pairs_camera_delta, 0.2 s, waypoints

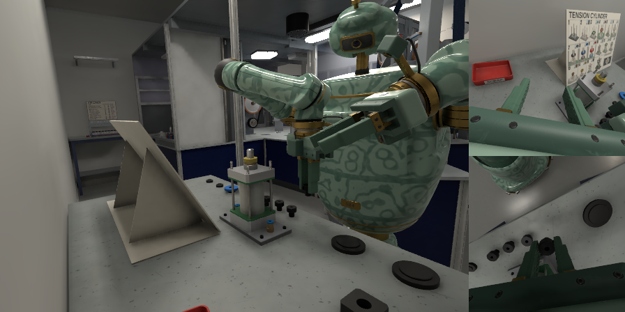R 173 71 582, 5 98 17, 35 14 -93, 24. L 138 -22 387, -88 45 18, 10 -18 98, 56. Base. Camera 1125, -5 -98 -18

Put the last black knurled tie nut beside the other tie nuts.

R: position x=+4 y=+65 z=+12 rotation rx=-0.2 ry=+0.4 rz=+0.0 grip=-24 | L: position x=+1 y=+1 z=-1 rotation rx=+0.5 ry=-0.4 rz=-0.2 | base forward=+0 left=+0 turn_left=+0.0
